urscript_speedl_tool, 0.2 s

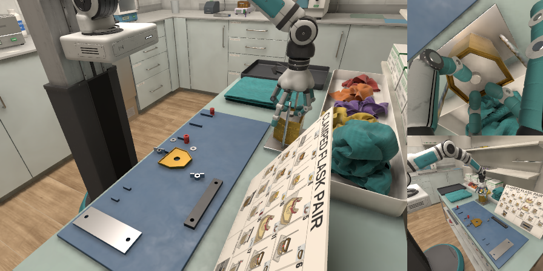R 275 382 714, 2 100 -1, 88 -2 -48, 27, tips 0 -21 132, 100 -33 140, 13 18 133, -13 18 132, -95 -31 142. Base. Camera 496, -2 54 84, 100 4 0

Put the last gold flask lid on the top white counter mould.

speedl(in_tool([0.000, 0.002, -0.044, 0.00, 0.00, 0.00]), a=5)
rq_move(206)
set_thumb([0.000, 0.000, 0.000])
set_index([0.022, -0.006, -0.020])
set_middle([0.000, 0.000, 0.000])
set_ring([0.000, 0.000, 0.000])
set_little([-0.028, -0.008, -0.020])
set_base([0.000, 0.000, 0.00])
